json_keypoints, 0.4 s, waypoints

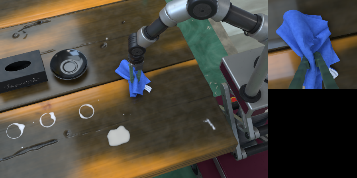R 266 540 780, 0 0 -100, 0 -100 0, 6. Camera -688 908 2354, 49 -19 -85, -32 -95 2
{"arm": {"points": [265.7, 539.8, 899.6, 265.6, 553.3, 779.7, 265.6, 527.4, 779.6]}}

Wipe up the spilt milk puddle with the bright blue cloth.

{"arm": {"points": [265.8, 539.7, 896.3, 265.6, 553.6, 776.3, 265.6, 526.6, 776.2]}}
